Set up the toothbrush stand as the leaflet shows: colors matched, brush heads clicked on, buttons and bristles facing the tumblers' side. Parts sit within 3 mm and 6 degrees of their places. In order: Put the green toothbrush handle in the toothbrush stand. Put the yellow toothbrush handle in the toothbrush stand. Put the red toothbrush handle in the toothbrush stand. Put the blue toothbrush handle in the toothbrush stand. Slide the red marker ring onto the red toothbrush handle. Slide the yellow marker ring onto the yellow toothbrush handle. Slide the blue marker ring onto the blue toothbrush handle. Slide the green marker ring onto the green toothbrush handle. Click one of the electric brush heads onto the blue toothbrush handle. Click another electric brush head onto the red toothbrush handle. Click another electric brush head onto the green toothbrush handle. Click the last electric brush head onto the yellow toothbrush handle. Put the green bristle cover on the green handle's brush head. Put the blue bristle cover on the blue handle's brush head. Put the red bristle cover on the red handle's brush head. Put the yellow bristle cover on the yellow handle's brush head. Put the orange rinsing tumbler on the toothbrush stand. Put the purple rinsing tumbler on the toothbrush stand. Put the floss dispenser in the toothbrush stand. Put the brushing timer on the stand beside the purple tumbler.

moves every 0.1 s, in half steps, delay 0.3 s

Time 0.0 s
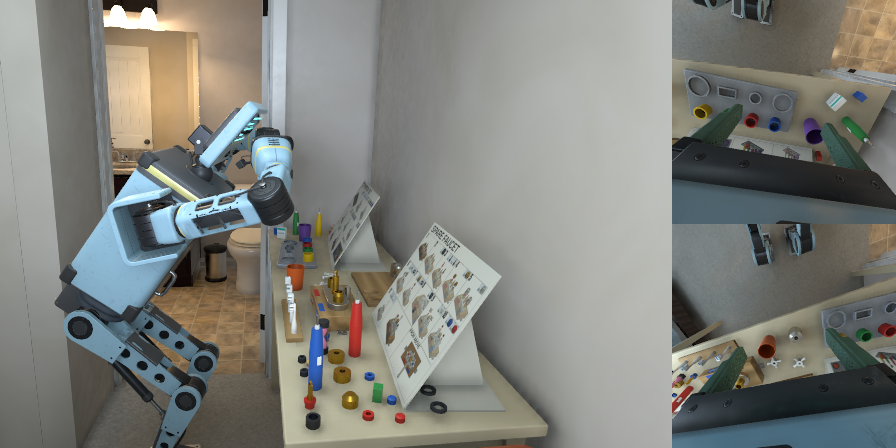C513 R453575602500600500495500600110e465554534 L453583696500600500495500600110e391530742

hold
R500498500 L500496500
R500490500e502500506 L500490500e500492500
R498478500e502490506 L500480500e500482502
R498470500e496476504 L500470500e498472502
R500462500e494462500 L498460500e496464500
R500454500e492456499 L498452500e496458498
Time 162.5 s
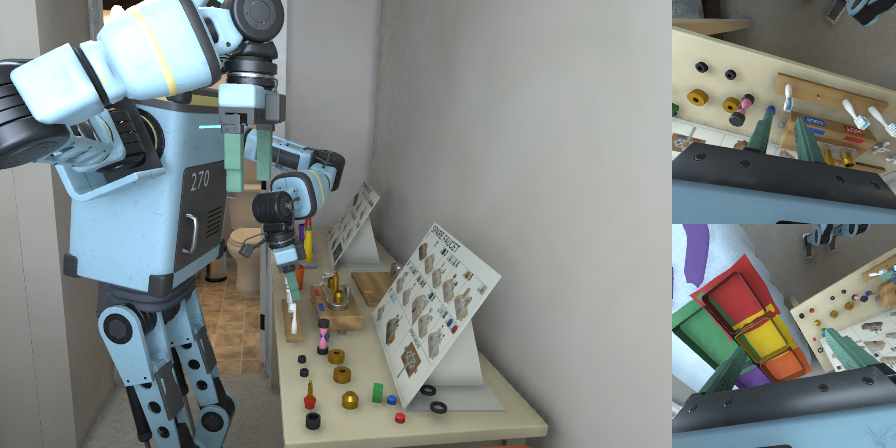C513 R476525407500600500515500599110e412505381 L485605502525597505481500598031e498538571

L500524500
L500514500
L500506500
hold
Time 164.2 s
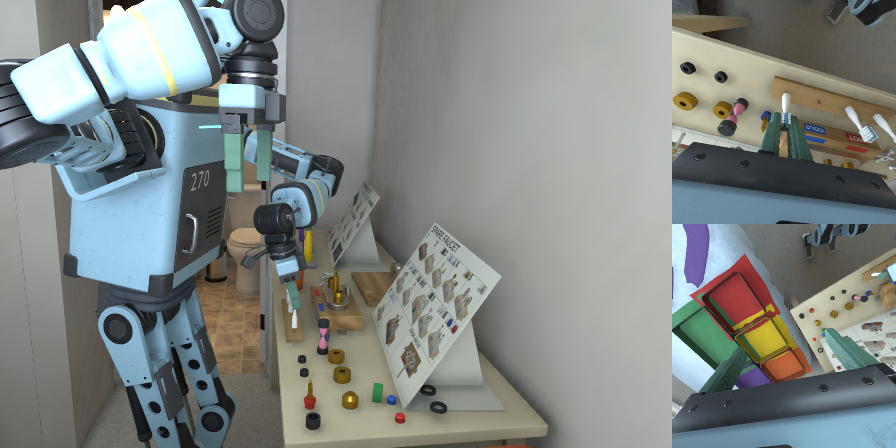C513 R476525407500600500515500599110e412505381 L486609504525597505480500598011e498540572

L526452597e505462604
L535464600502502500500e496466612
L539476601e485470617
L541484601500502502500e475476619
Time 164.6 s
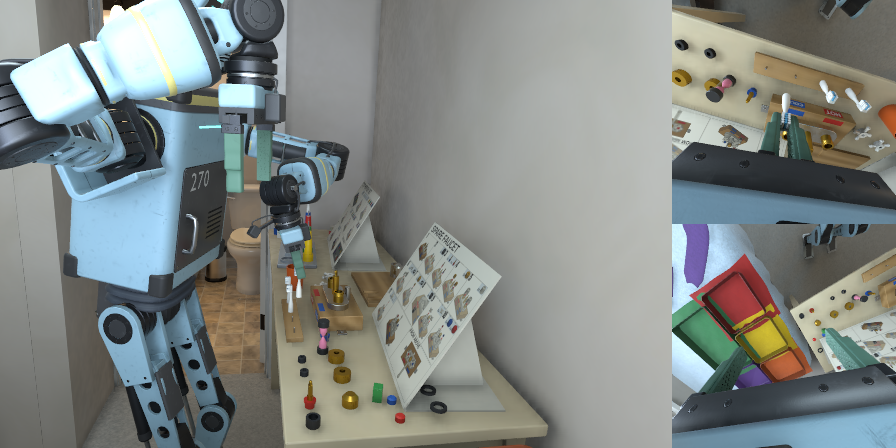C513 R476526407500600500515500599110e412505381 L488594521525597505480501598011e502529593

L543486601500502500500e465476618
L543490603e456478613
L541486603502502500500
L537488604502504502500
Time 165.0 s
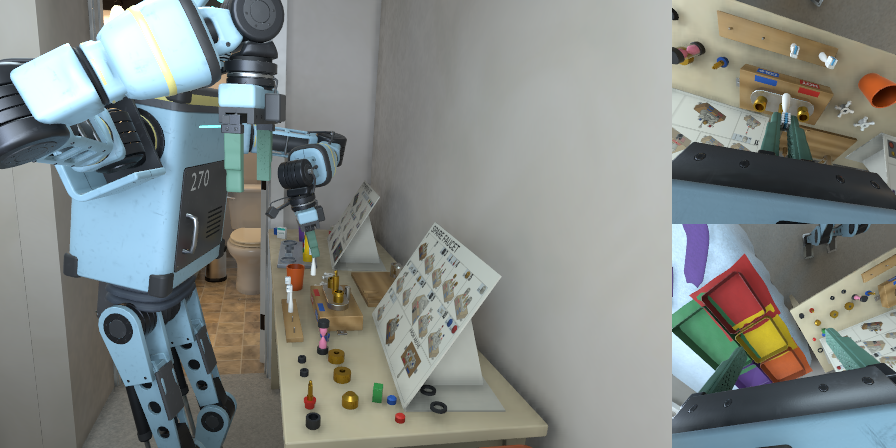C513 R476525407500600500515500599110e411505381 L496589540525597504481500598011e499524612

L531486605
L525486605500502500500
L520486608
L514486611500502498500e406486578
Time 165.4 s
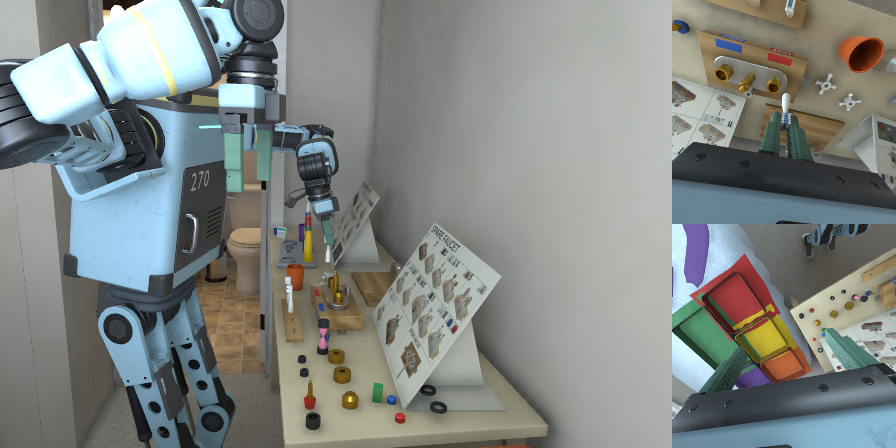C513 R476525407500600500515500599110e412505381 L506586565525597504484500599011e483519641

L508486610
L502488609500502500500
L495488608
L487486607502504500500
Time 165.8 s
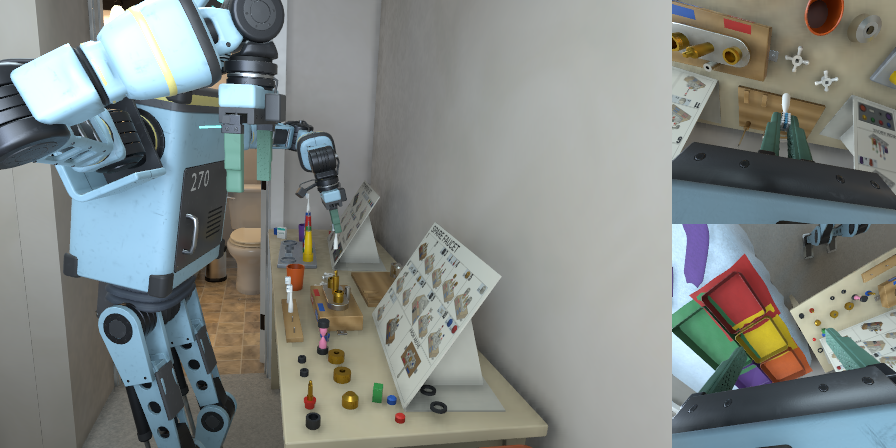C513 R476526407500600500515500599110e412505381 L509583589526597504485500599011e463517659

L481484606
L475484605500502500500
L468486604500502502500
L464486602e396508511
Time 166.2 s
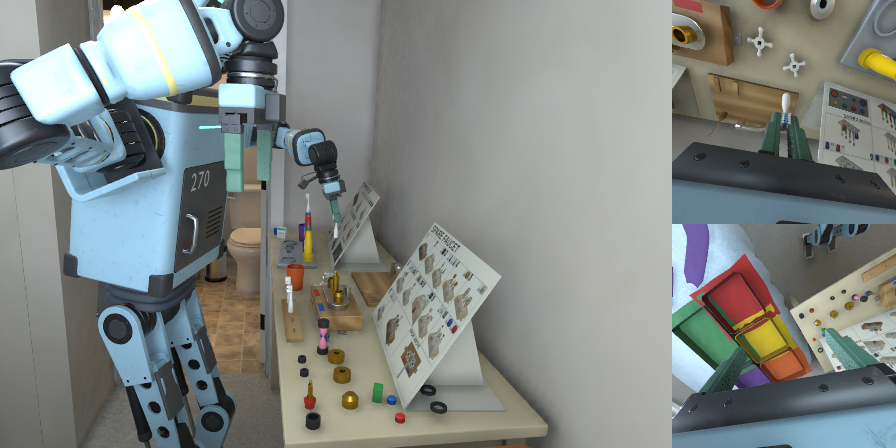C513 R476525407500600500515500599110e412505381 L508580612526597503488500599011e440517669

L462486602502502500500e401514502
L460486601
L458486601500502500500
L460486601500504500500
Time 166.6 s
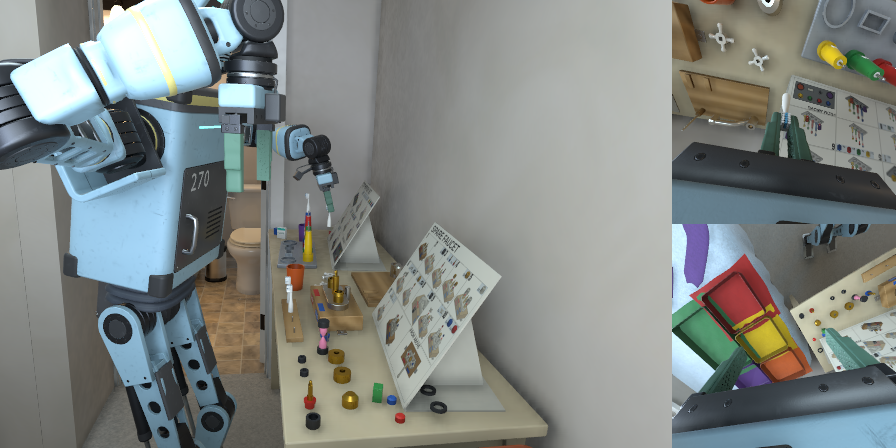C513 R476525407500600500515500599110e412505381 L501577634525597503489500599011e418519671

L460486601e435506487
L460486601e446510488
L462486598500502500500e456508488
L463490592e468504490
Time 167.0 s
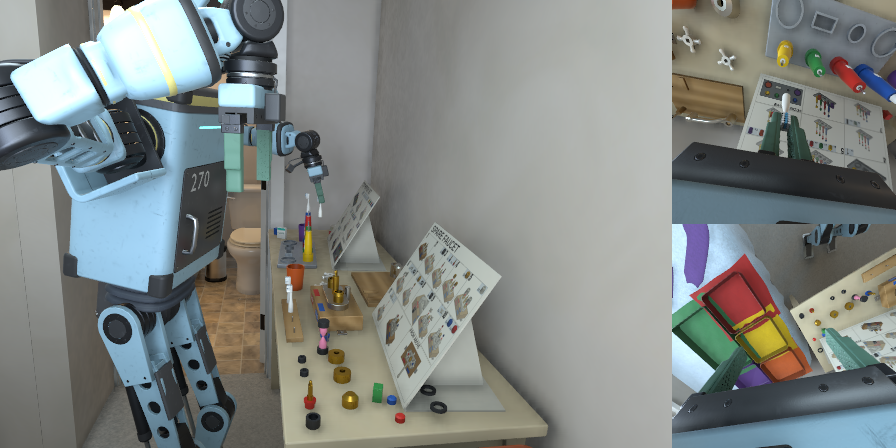C513 R476525407500600500515500599110e412505381 L492574656526597502491500600011e401520669

L471504567502502502500
L483512539
L492512517
hold
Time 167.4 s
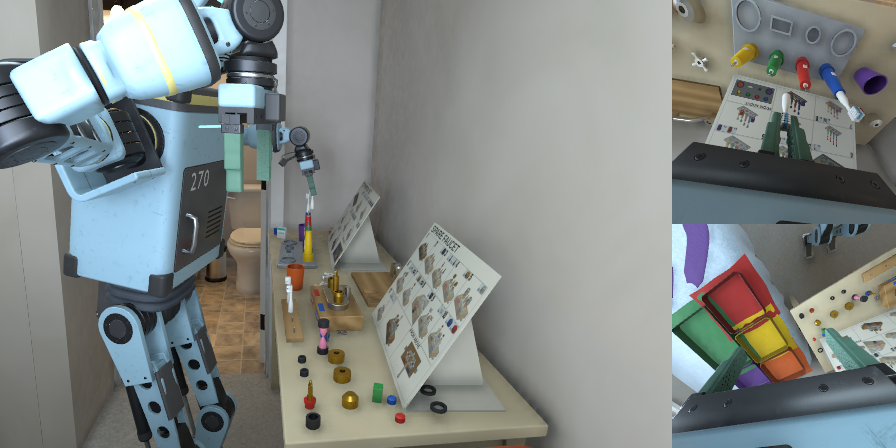C513 R476526407500600500515500599110e412505381 L485572674526597501492501600011e394521667

hold
hold
hold
hold
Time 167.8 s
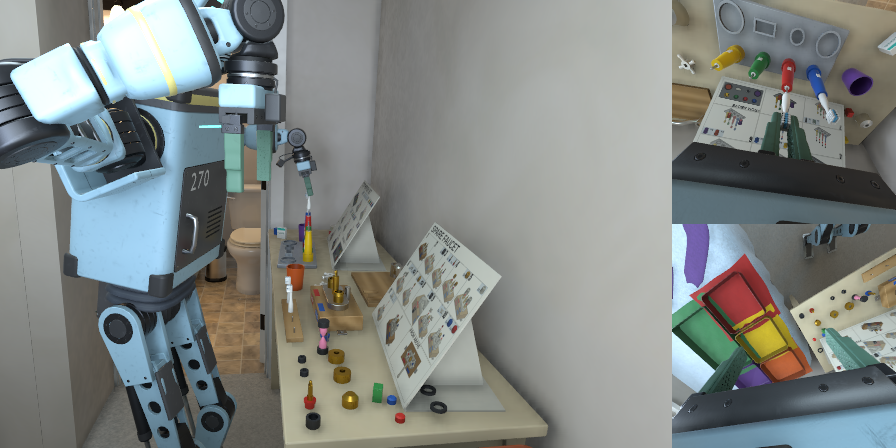C513 R476525407500600500515500599110e412505381 L483573680526597502493500600011e392521667

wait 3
L502502500
L502506500500500498500
L502510502500498498500
L500512502
L500512500
L500512500
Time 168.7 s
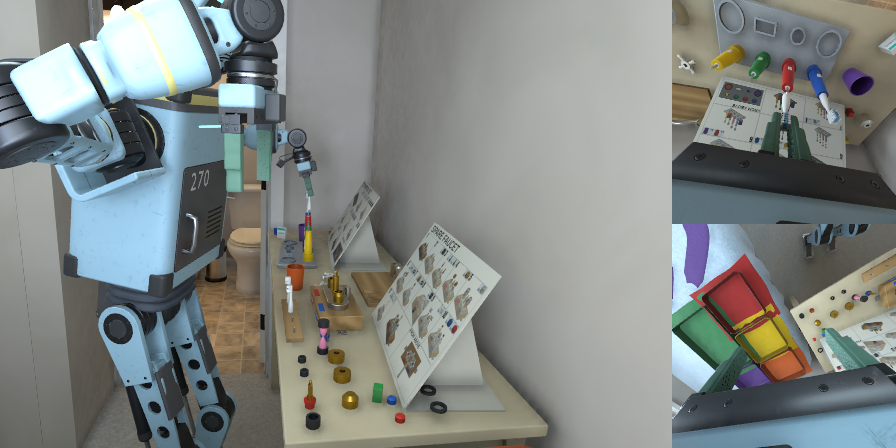C513 R476525407500600500515500599110e411505381 L483574680526597502493500600011e393521667

L500516500
L500522500
L500502502500500500500
hold
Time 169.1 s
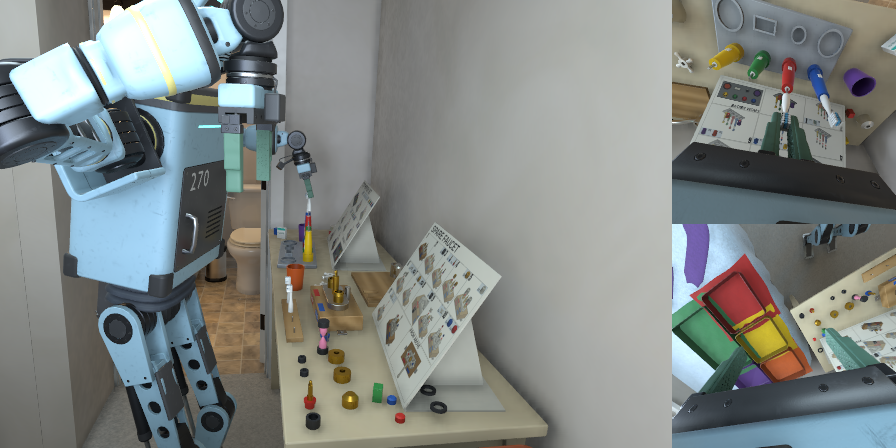C513 R475525407500600500515500599110e411505381 L483575680527596503492500600011e392521667

hold
hold
hold
hold
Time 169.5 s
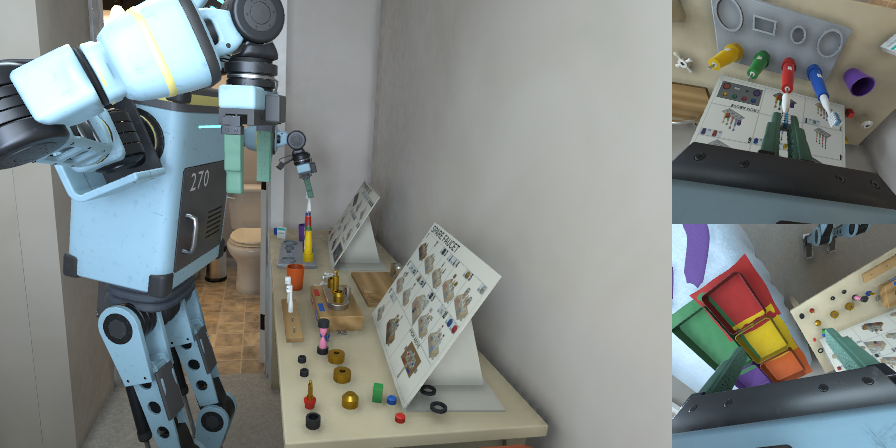C513 R476526407500600500515500599110e412505381 L484575680527596503492499600011e392521667

L500496500
L500492500
L500492500498500500500
hold
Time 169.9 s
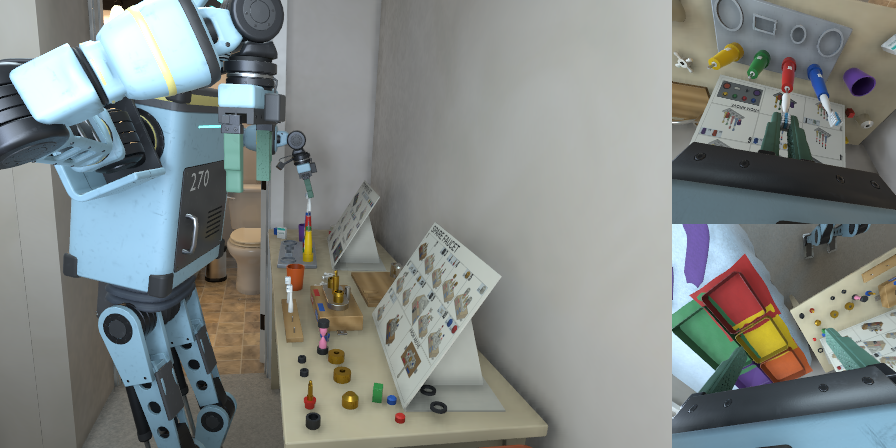C513 R476525407500600500515500599110e411505381 L483575680527596503492499600011e392521667

hold
hold
hold
hold
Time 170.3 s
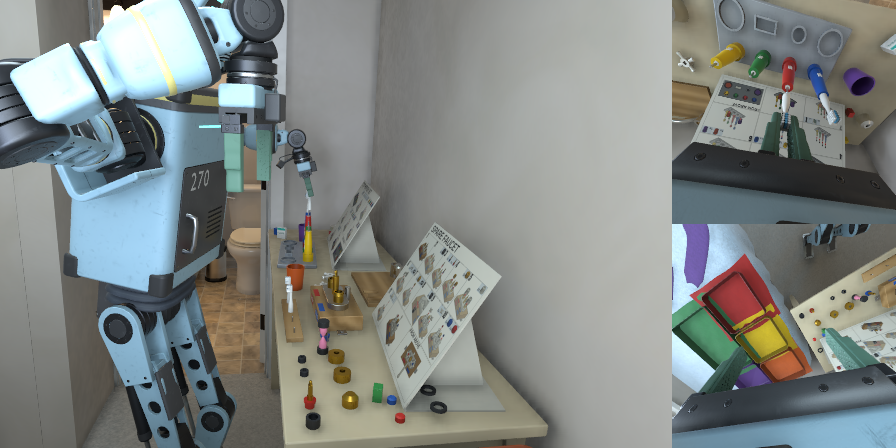C513 R476525407500600500515500599110e411505381 L483574680527596502492500600011e392521667

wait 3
L498502500
L496506501500502502500
L496510499503502504500
L498512498
L500512500
L500512502
L500512500
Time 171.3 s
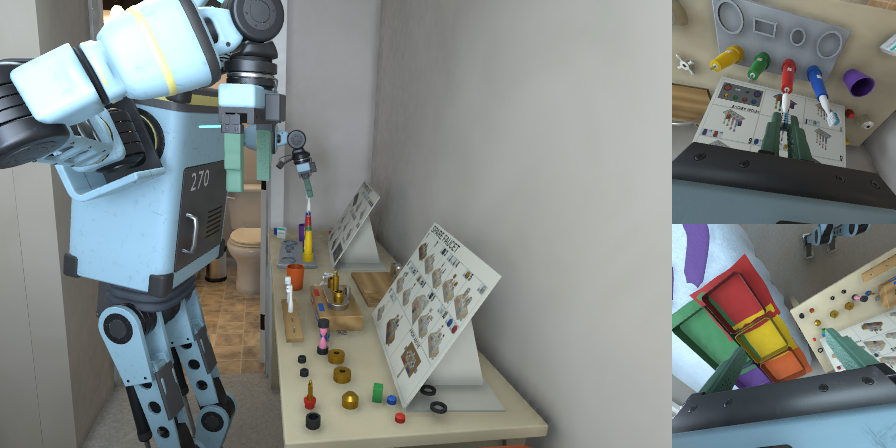C513 R476525407500600500515500599110e411505381 L483575680525597503493499600011e392521667

L498514500
L498516500
L500514500
L500514500
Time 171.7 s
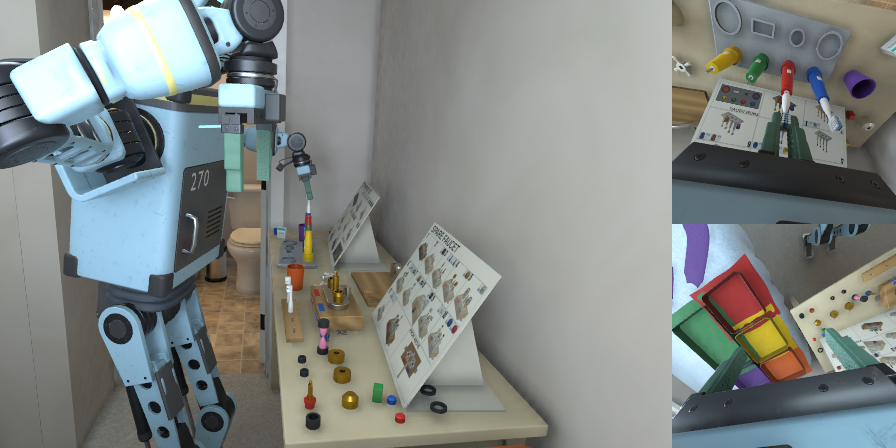C513 R476525407500600500515500599110e411505381 L483577680526597503493499600011e393521667

L500518500
L500520502
L500520502
L500520500
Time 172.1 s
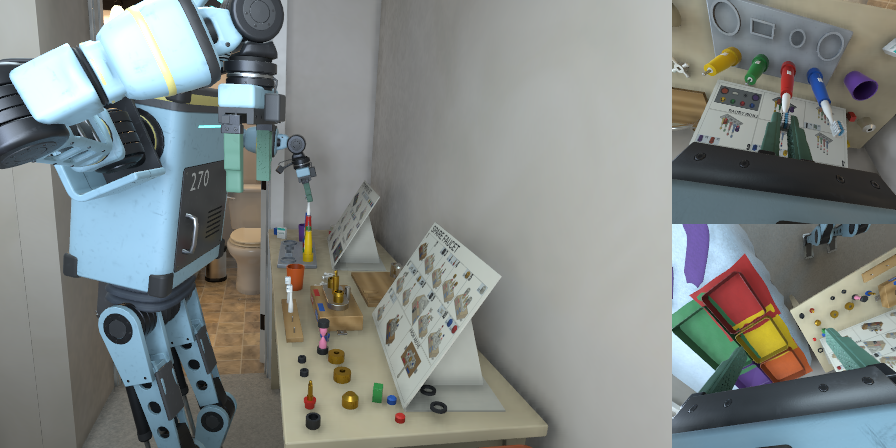C513 R475526407500600500515500599110e411505381 L483580680526597503493499600011e393521667

L500502502
hold
L502502502
hold
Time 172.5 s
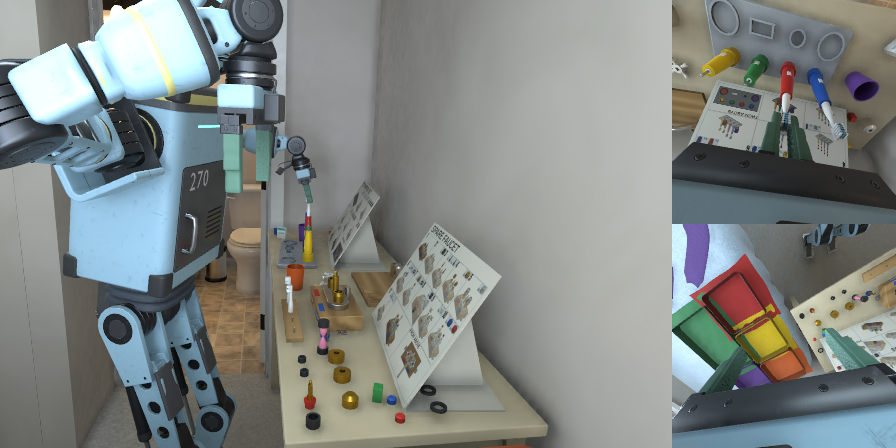C513 R475526407500600500515500599110e411505381 L483580679526597503493499600011e393520667

hold
hold
hold
L500498500
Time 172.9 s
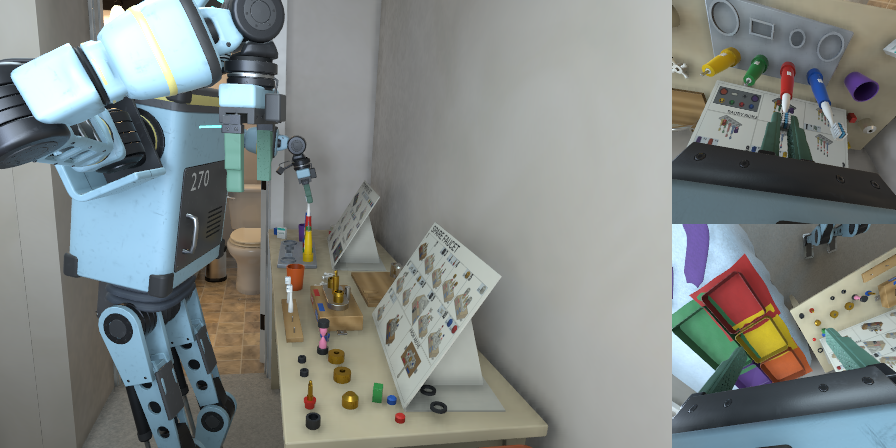C513 R476525407500600500515500599110e412505381 L483580680525597503493499600011e393520667

L500494500
L500492500
hold
hold
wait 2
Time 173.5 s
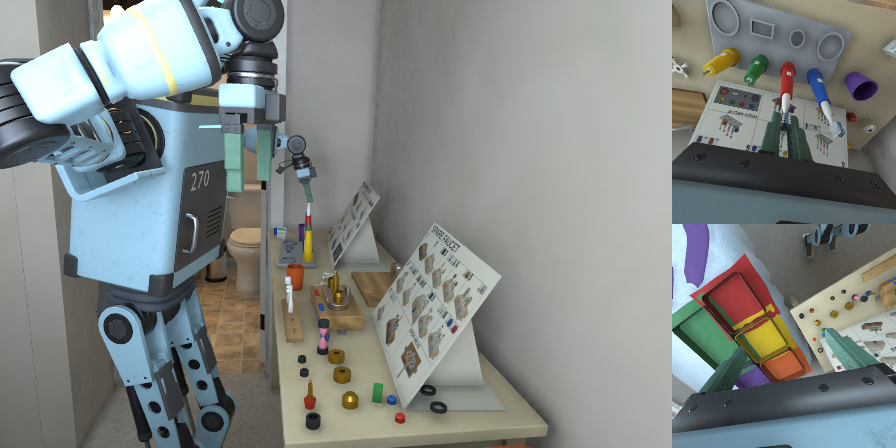C513 R476525407500600500515500599110e411505381 L483579680525597503493499600011e393520667

L500504500
L500508500500500500514
L500506500
hold
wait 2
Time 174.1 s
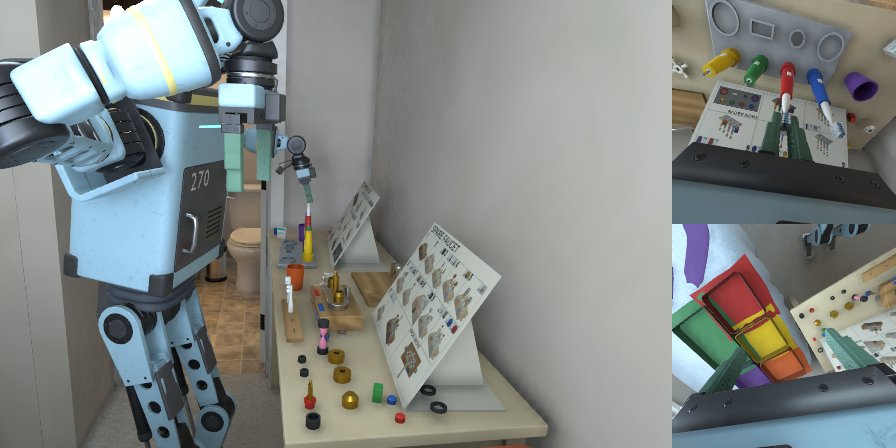C513 R476525407500600500515500599110e411505381 L483580680525597503493499600013e393520667

hold
L500476500
L499450496500500500506
L499442482
L504450461e504500501
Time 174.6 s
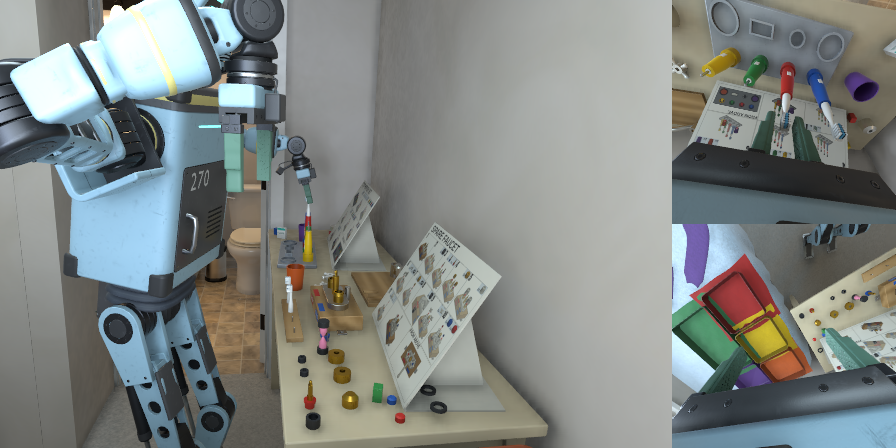C513 R476525407500600500515500599110e412505381 L483578680526597503493499600025e393520667

L516468429498498502500e517502506
L527484405499498504500e534496511
L533494394499498506500e551492515
L535496394499498506500e563492515
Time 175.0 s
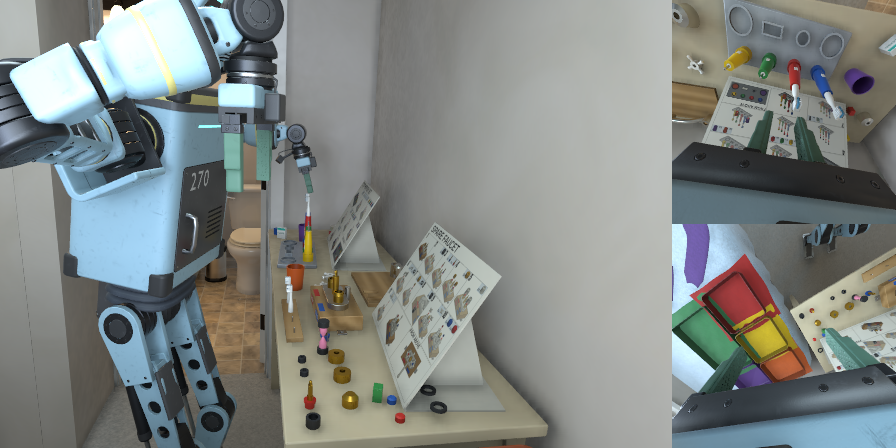C513 R476525407500600500515500599110e411505381 L483568674526597503492499600031e392519667

L533502394499498506500e573494514
L533504392499498506500e583496512
L533502390499498506500
L530502389499498506500
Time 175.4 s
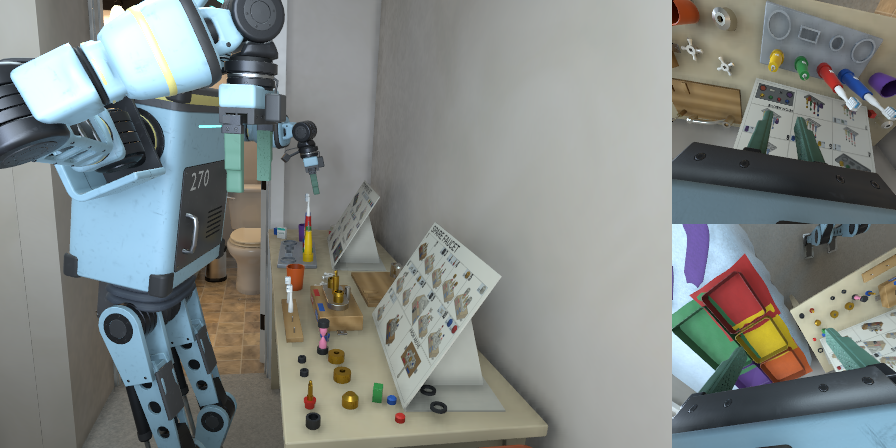C513 R476526407500600500515500599110e412505381 L490567651521598503491499600031e402518670

L526500389497496507500
L522500390497496507500
L519498390
L516498389499498504500
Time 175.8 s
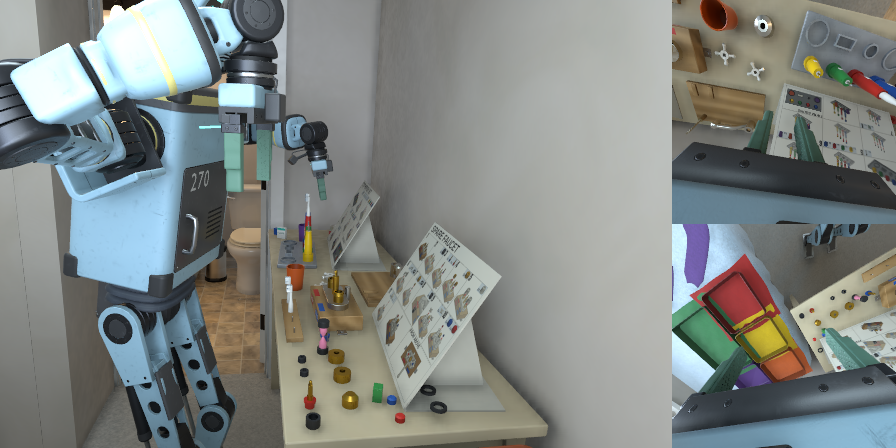C513 R476525407500600500515500599110e412505381 L497568625516599503488499599031e428516671

L512498389499498504500e612492462
L506500388499498504500
L498500389499498504500
L488508391499498506500
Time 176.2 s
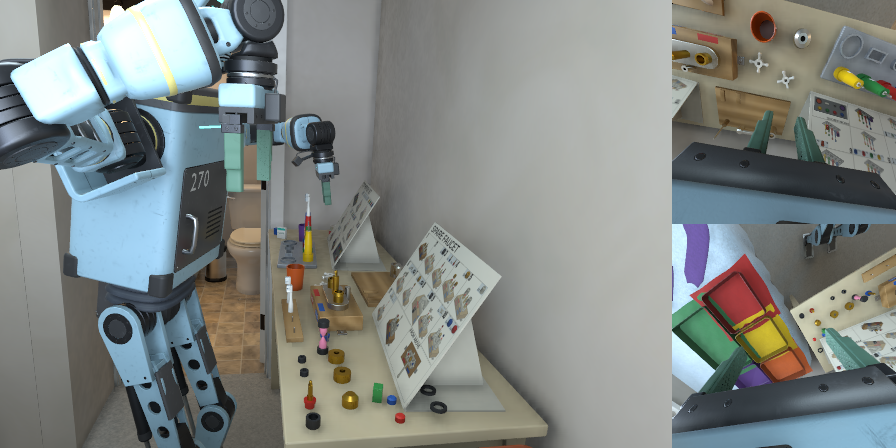C513 R476525407500600500515500599110e412505381 L500567604513599502487500599031e446516667

L477524396499498504500
L466546406e576514437
L458566419498500500500e562524441
L453574428
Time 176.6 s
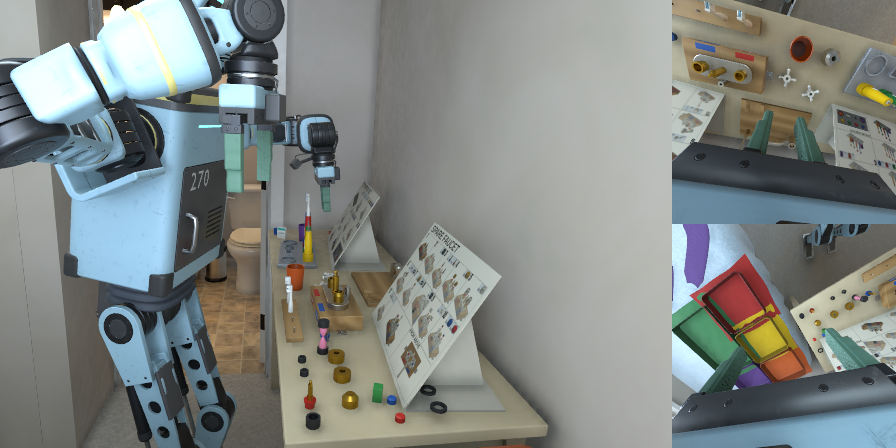C513 R476526407500600500515500599110e411505381 L499568580509600502485499599031e469515655

L452578434
L452580436
L451580438
L454576444
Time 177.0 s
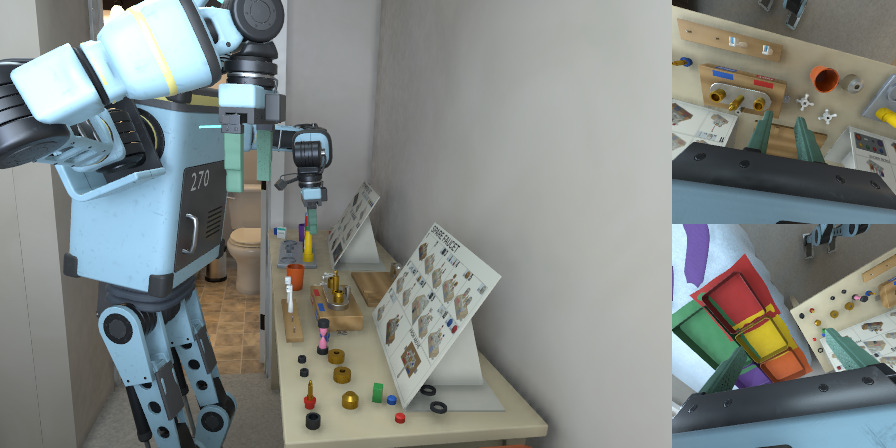C513 R476525407500600500515500599110e412505381 L488585561509600502485499599031e486523637

L466566460
L480550477e506532471
L490528489e502512488
L497510496
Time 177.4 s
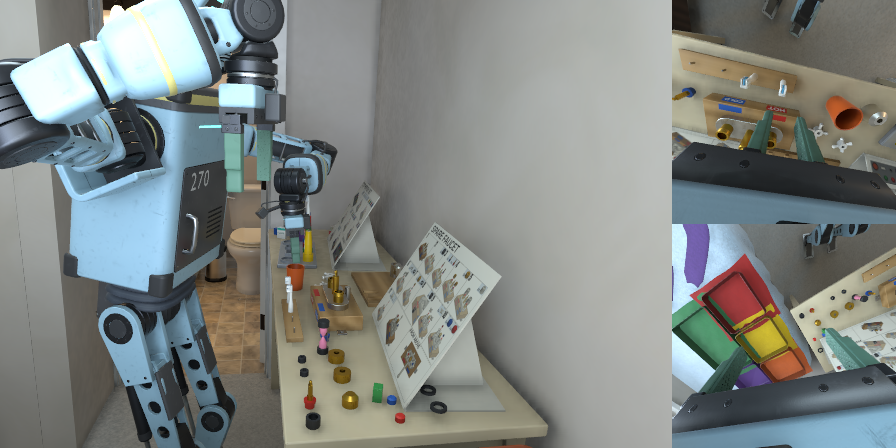C513 R476526407500600500515500599110e412505381 L479601550509600502485500599031e492536623

hold
hold
hold
L499514504500498500500
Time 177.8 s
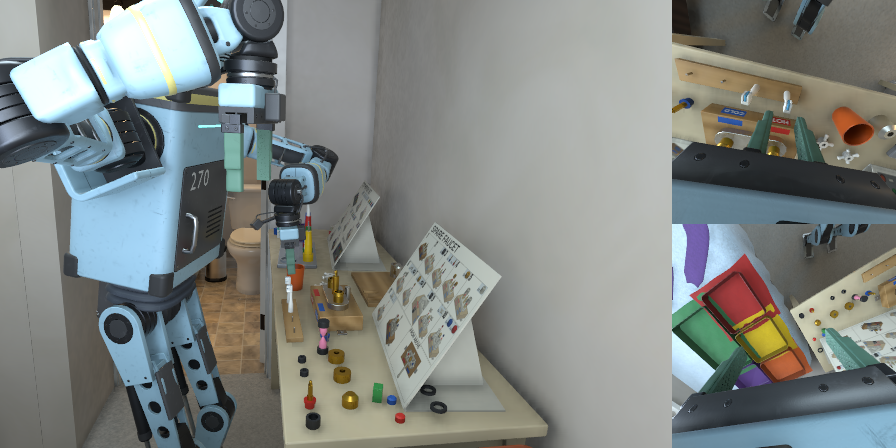C513 R476525407500600500515500599110e411505381 L478605548509600502485500599031e492538621

L497530507
L497538505
L498536502
L500530500
L500524498
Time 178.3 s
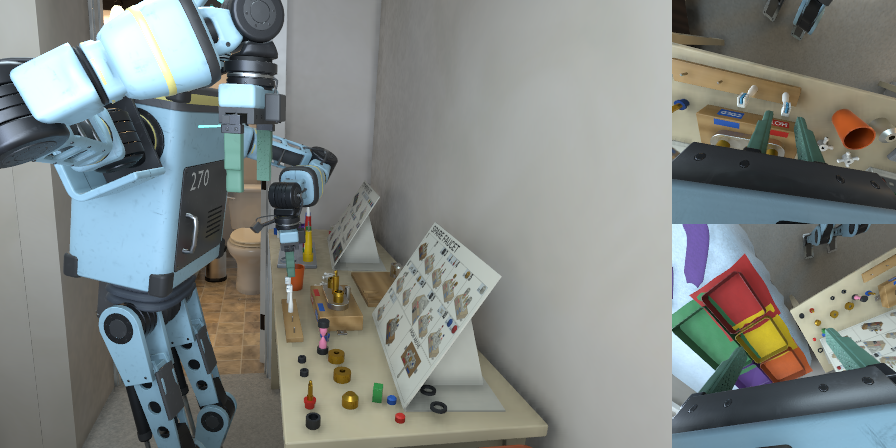C513 R476525407500600500515500599110e411505381 L478608549509600502484500599031e492540622

L498514498
hold
hold
L500500500500498500469
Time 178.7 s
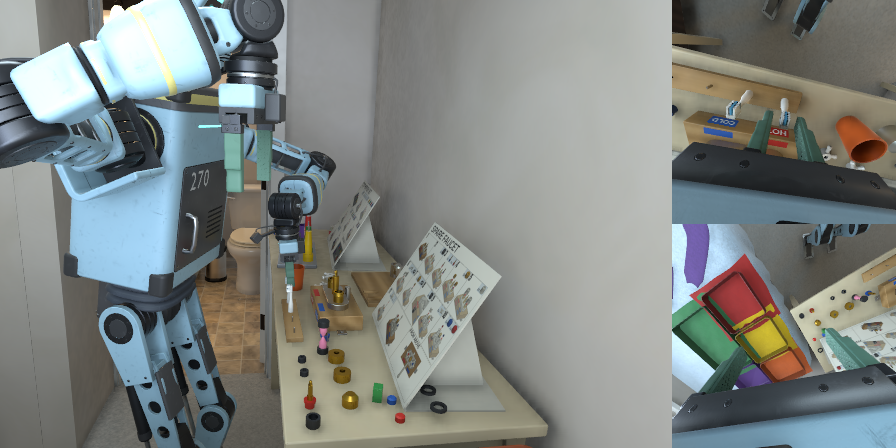C513 R476525407500600500515500599110e411505381 L477615549509600502484500599031e490544621

hold
hold
hold
hold
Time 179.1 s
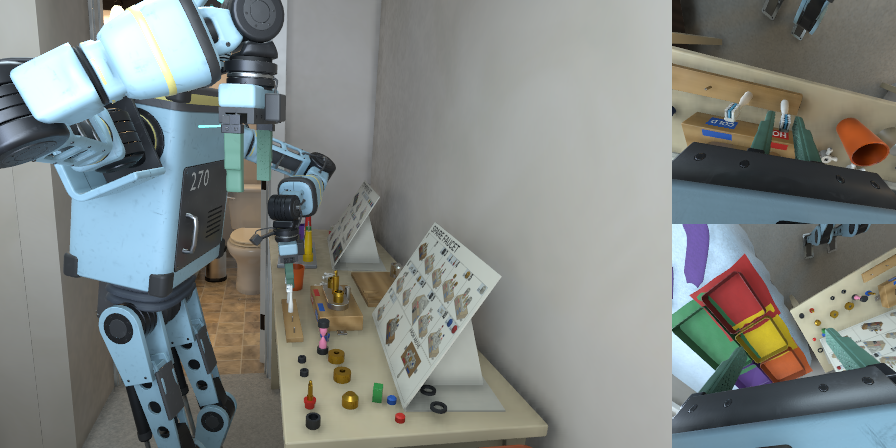C513 R476525407500600500515500599110e411505381 L477615549509600502483500599018e490544621

hold
L502476502
L505452505
L519436519e504452528
L533430536e494440545
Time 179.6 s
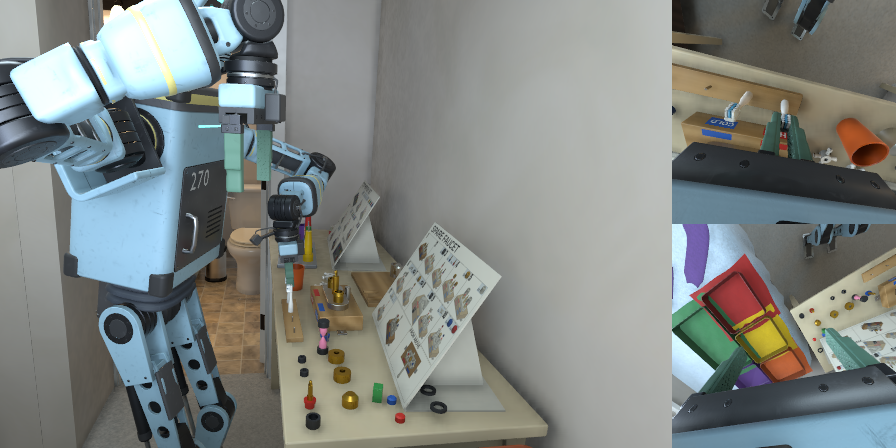C513 R476526407500600500515500599110e411505381 L477613549509600502483500599011e490543622

L543426548e482436559
L548424554
L548424556
L549426558
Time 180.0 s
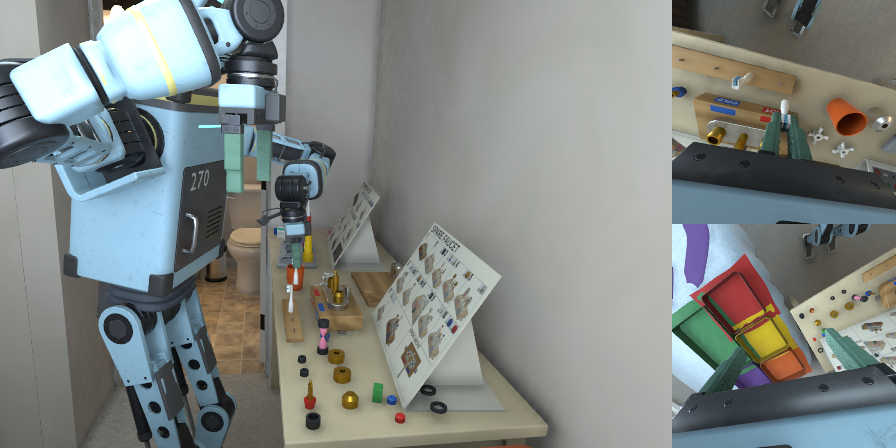C513 R476525407500600500515500599110e411505381 L484599556509600501483500599011e489531630

L550432564
L551442571500502502500
L544460583
L537478592500502500500
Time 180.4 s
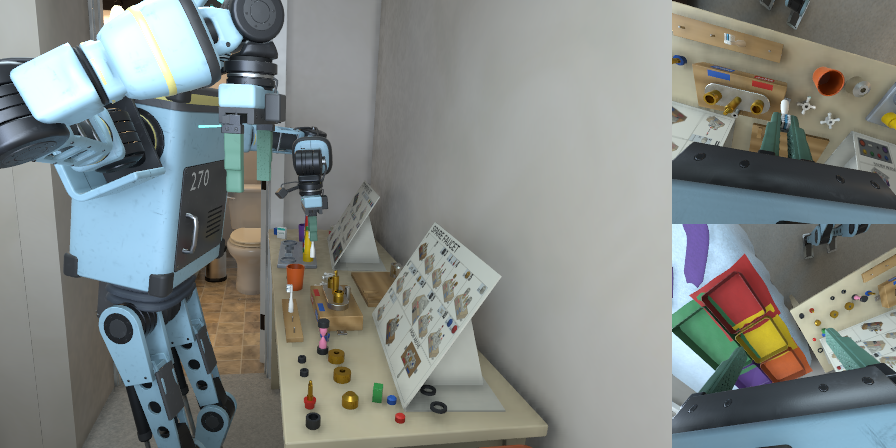C513 R476526407500600500515500599110e411505381 L494583568509600501483500599011e481521644

L526492599
L517500603502502500500
L503502605502502500500
L493500606
